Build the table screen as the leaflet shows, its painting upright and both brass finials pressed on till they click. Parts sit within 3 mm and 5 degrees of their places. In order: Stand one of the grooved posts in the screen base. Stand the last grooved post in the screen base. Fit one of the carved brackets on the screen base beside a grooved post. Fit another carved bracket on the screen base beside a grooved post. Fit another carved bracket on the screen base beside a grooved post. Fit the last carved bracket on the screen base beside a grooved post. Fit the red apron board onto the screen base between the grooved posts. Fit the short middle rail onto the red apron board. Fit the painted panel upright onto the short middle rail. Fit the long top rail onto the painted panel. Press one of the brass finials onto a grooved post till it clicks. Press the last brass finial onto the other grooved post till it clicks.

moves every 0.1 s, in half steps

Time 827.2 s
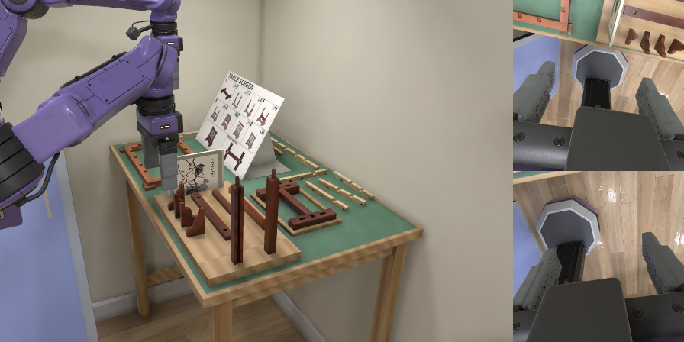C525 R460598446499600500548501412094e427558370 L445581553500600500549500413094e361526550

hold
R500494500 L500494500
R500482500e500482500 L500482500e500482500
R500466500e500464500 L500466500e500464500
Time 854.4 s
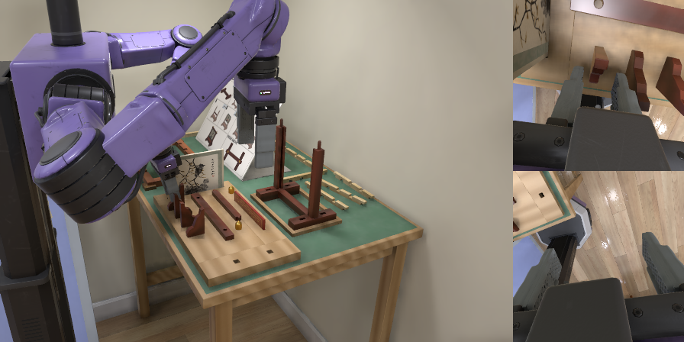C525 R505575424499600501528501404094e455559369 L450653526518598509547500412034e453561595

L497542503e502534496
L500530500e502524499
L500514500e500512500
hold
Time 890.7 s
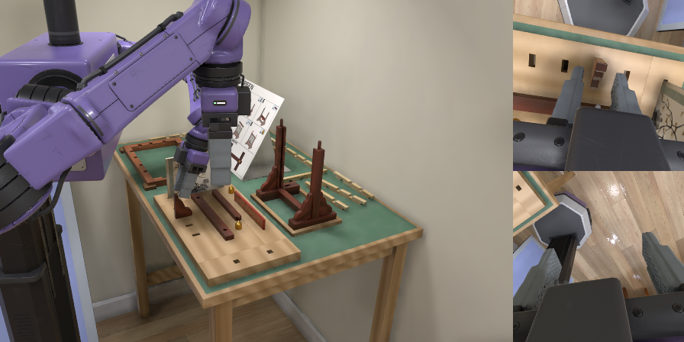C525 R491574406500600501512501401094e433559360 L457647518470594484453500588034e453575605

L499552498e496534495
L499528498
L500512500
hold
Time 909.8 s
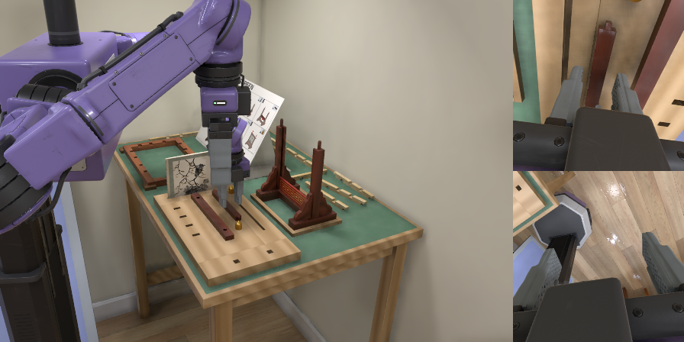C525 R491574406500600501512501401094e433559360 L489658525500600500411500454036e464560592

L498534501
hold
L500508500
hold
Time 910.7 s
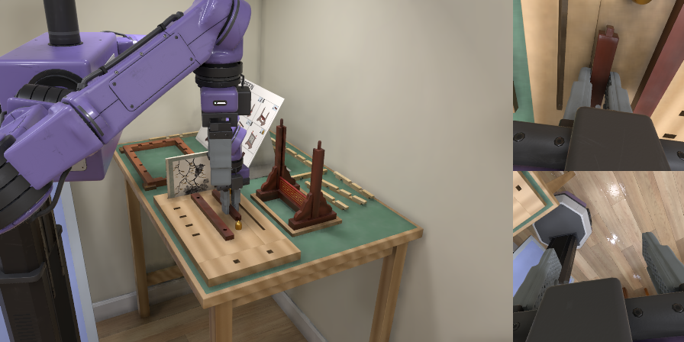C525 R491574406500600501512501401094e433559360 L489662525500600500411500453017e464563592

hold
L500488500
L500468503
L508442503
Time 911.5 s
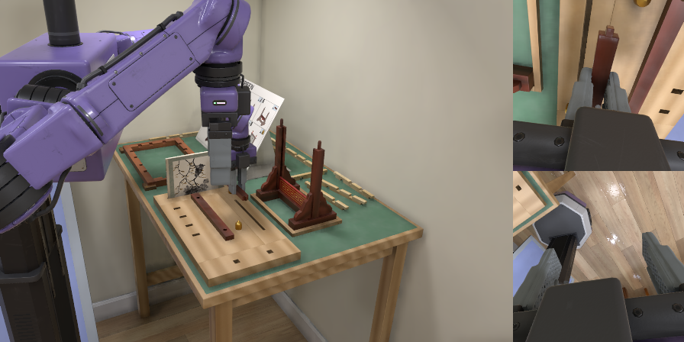C525 R491574406500600501512501401094e433558360 L495645526500600500411500454017e462554594

L584420517e501472492
L592420517e505476488
L593418515e508478479
L588414513e510476475
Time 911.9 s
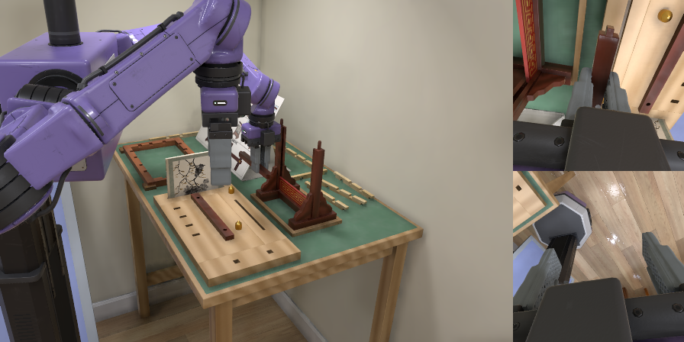C525 R491574406500600501512501401094e433559360 L511630529500600500411500454017e462549592

L583414510e513476470
L579408508e515474463
L576406505e515474460
L573410505e516476454
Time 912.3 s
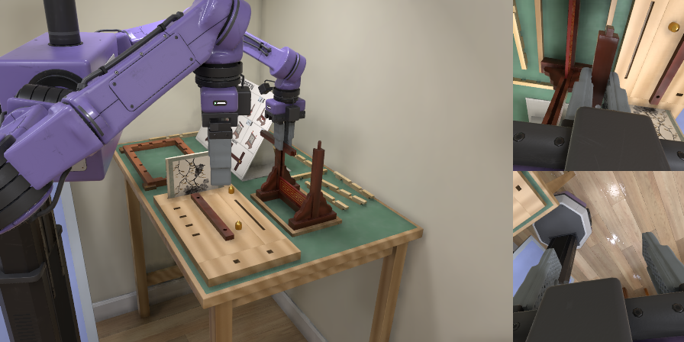C525 R491574406500600501512501401094e433559360 L526614531499600500411499454017e465545586

L570424508e517484453
L560448511e518496460
L547476512
L530496511
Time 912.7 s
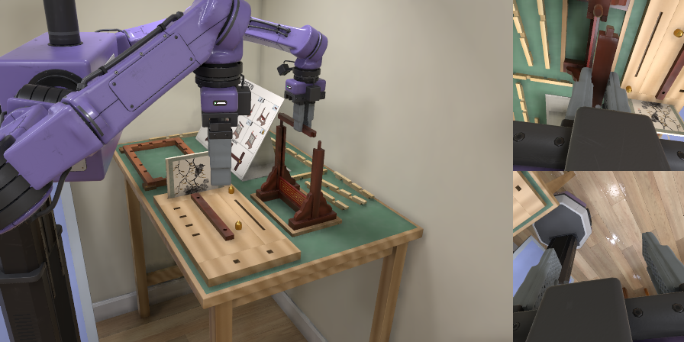C525 R491574406500600501512501401094e433559360 L537603532499600500411499454017e468543578

hold
L505502503
hold
hold
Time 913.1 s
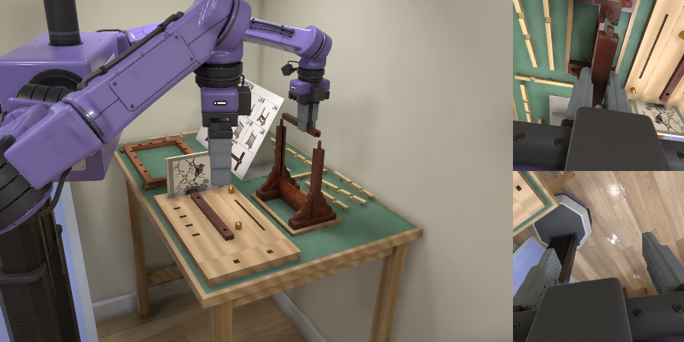C525 R491574406500600501512501401094e433559360 L539604533500600500411500453017e469544577

hold
L498502501
L497508503
L497518503
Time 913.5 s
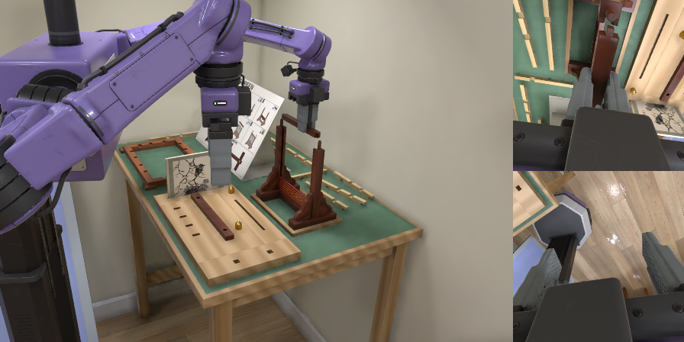C525 R491574406500600501512501401094e433559360 L539604533500600500411500453017e468544578

L498528501
L500532500
L500530500
L500524500
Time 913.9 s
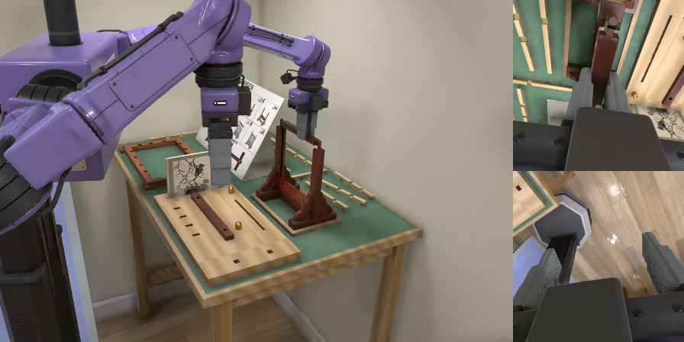C525 R491574406500600501512501401094e433559360 L539609533500600500411500454017e469546578

L500516503
hold
hold
L500500500
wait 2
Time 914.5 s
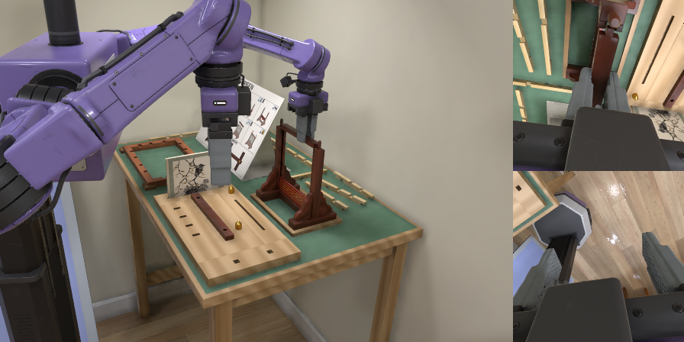C525 R491574406500600501512501401094e433559360 L539612534500600500411500453017e469547578

L500518500
L500538500
L500562500e507530499
L500576500e508540501
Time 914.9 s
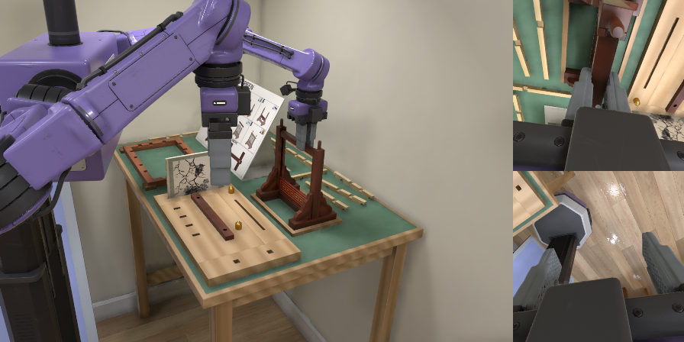C525 R491574406500600501512501401094e433559360 L539619534500600500411500454017e470549578

L500588500e507544499
L499594498e509548495
L499598498e509550492
L499596498
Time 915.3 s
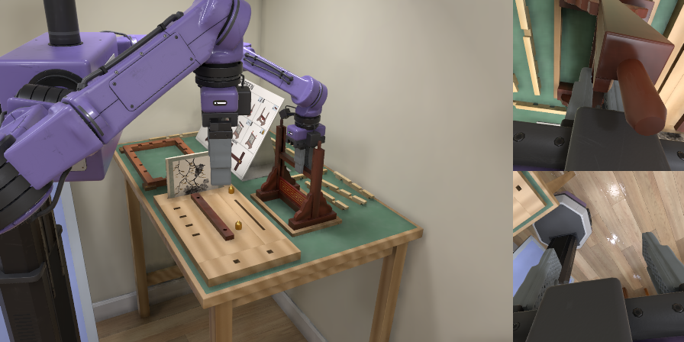C525 R491574406500600501512501401094e433559360 L539636533499600500411500454017e471558577

L500584500
L502570499
L500550500
L498536501
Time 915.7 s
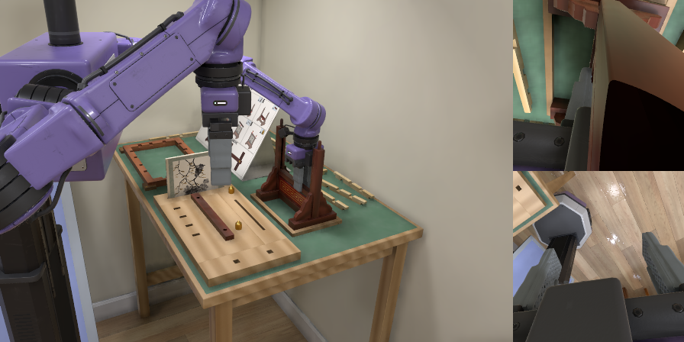C525 R492574406500600501512501401094e433559360 L539649533500600500411500454017e472565574

L498520501
L498514501
L500508500
hold
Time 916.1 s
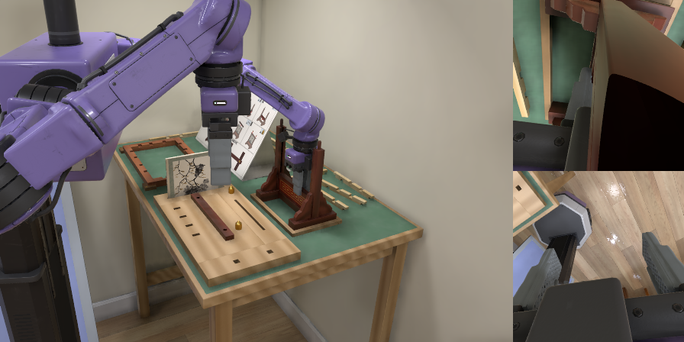C525 R491574406500600501512501401094e433559360 L539651533500600500411500453017e472566574

hold
L500502500500500500517
hold
hold
hold
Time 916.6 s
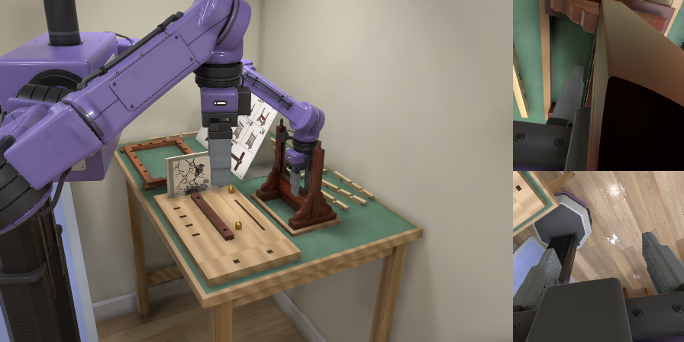C525 R491574406499600501512501401094e433559360 L539651533500600500411500453034e472566574

L497494500
L497476500
L493454501500496500500e495478518
L476432500500486500500
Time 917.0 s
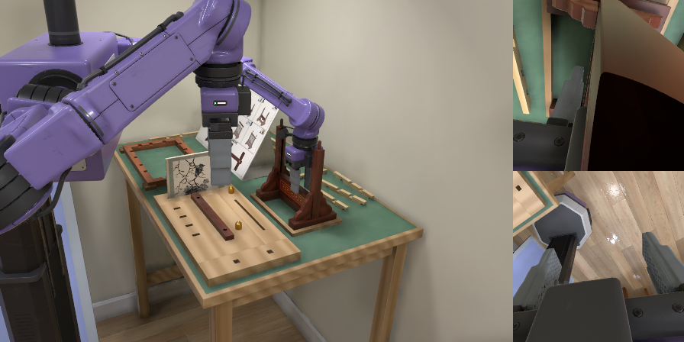C525 R491574406499600501512501401094e433559360 L539648533500600500412500453034e472564575

L453418498500474500500
L427418505500452500500
L408428517498434501500e457422569
L393444530500420503500e445428577
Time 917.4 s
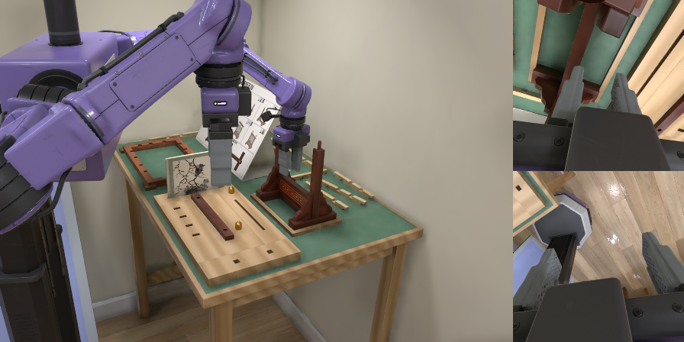C525 R491574406499600501512501401094e433559360 L528634534501600500427501432034e467551585

L387456541500416503500e437436577
L383468549500414503500e429440573
L383476552500414503500e423448570
L382482553500414503500e418458567
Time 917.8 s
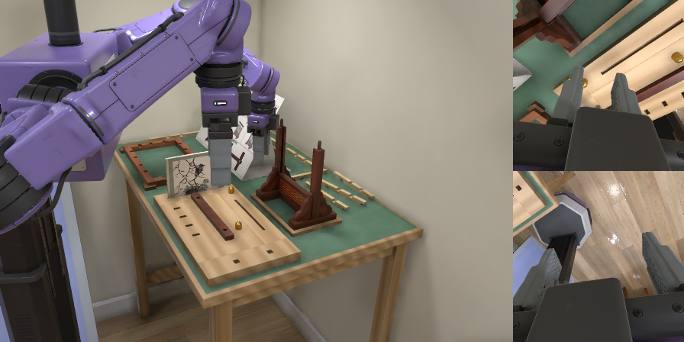C525 R491574406499600501512501401094e433559360 L508627542501600500471500404034e454540599

L384486553500414503500e413466565
L383490552500416503500e410476561
L385494550500418503500e405486559
L387496543500432503500e404500555
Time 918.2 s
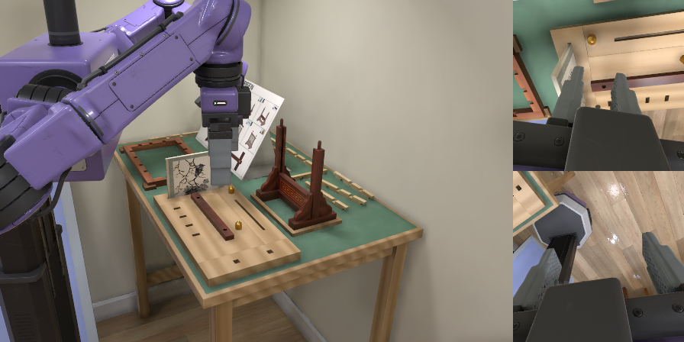C525 R491574406499600501512501401094e433559360 L487625551501600500523499403034e438536611

L396496536500448503500e409512551
L415498524500470503500
L441500514500484503500
L467502508
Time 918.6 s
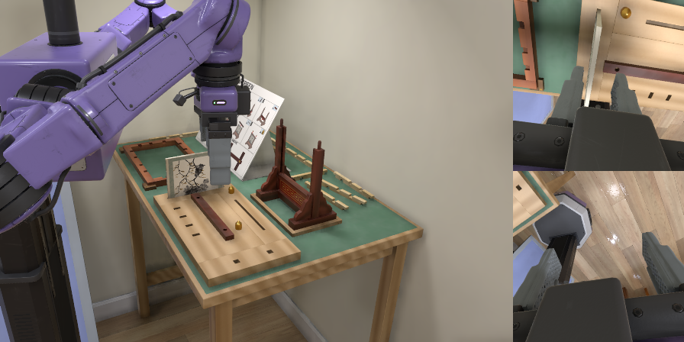C525 R491574406500600501512501401094e433559360 L471624556501600499545499411034e423539619

hold
hold
hold
hold
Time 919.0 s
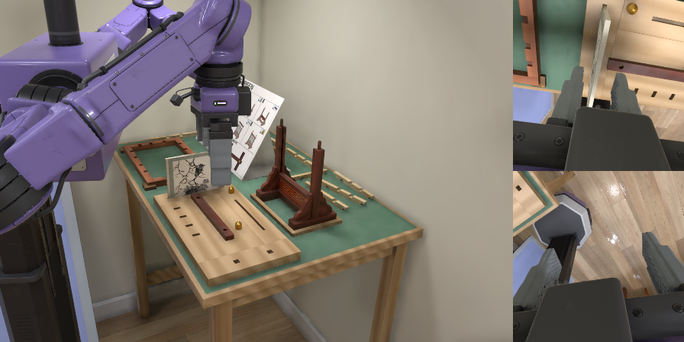C525 R491574406500600501512501401094e433559360 L470624556500600499546500411034e422539619

hold
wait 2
L500500503
hold
hold
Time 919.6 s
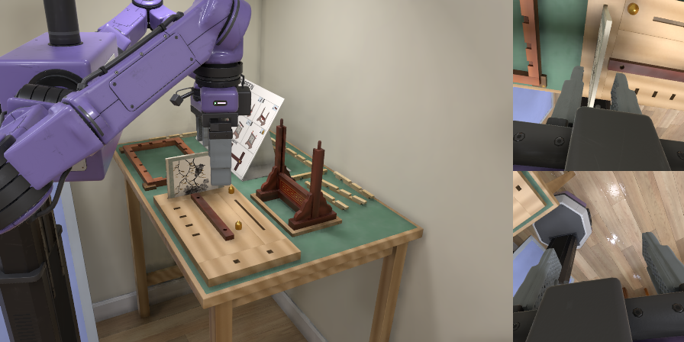C525 R491574406500600501512501401094e433559360 L470624557500600499546500411034e421539620

hold
hold
L497514497
L493530495
L490540495
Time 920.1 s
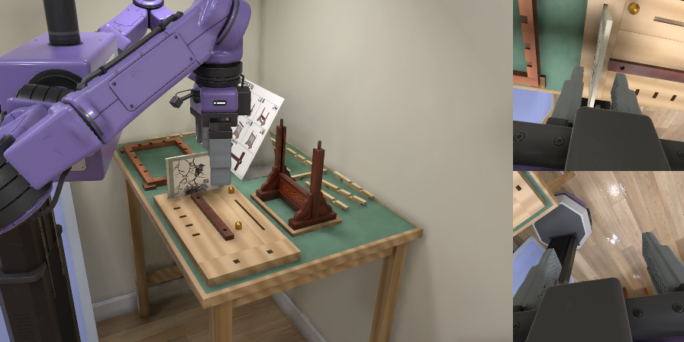C525 R491574406500600501512501401094e433559360 L469626557500600499546500411034e423540619

L495542497
L497542500
L500542500e520514498
L500528500e513512499
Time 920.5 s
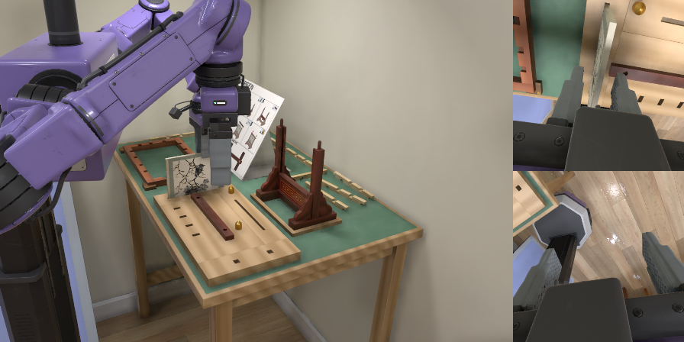C525 R491574406500600501512501401094e433559360 L468634556500600499546500411034e426541619

Le506508500
L500502500
hold
hold
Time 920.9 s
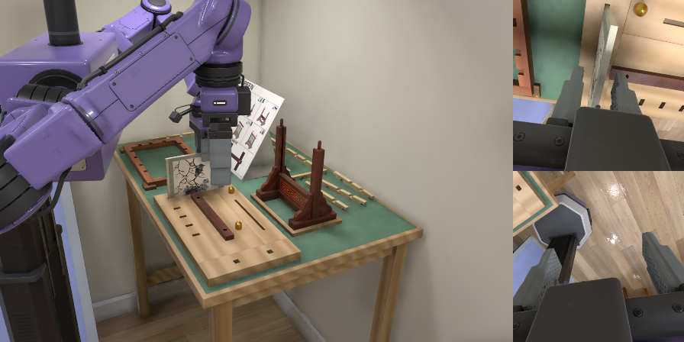C525 R491574406500600501512501401094e433559360 L468636556500600499546500411034e427542619

L500500500500500500466
hold
hold
hold
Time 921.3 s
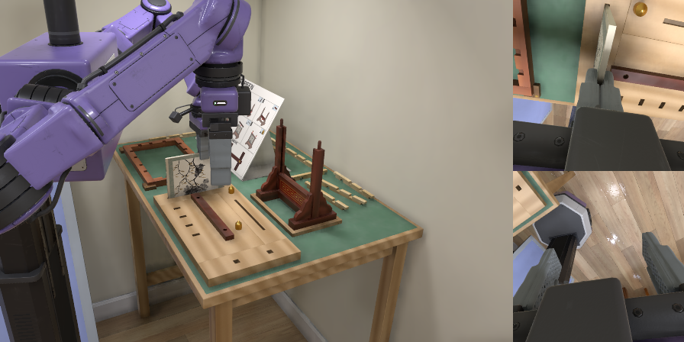C525 R491574406500600501512501401094e433559360 L469636556500600499546500411005e427542619

L500490500
L500470500
L505446496
L513424494e482474497
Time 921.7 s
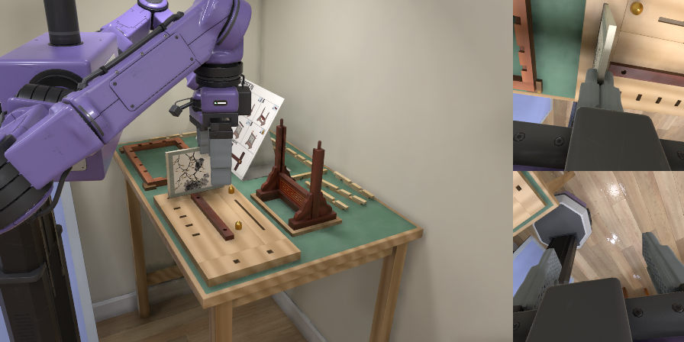C525 R492574406499600501512501401094e433559360 L469631556500600499546499411005e425541619

L529410488500506500500e495464488
L551406482500516500500e514454477
L571410475500534500500e536452466
L586418470500552500500e552460460
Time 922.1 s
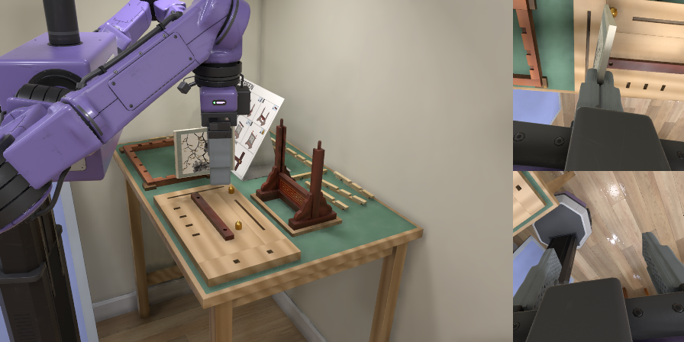C525 R491574406500600501512501401094e433559360 L478613552500600500534500406005e426533615

L593424469500568500500e558470457
L594428468500574500500e560478456
L593428469500576500500e560484456
L593428469499578498500e558490454
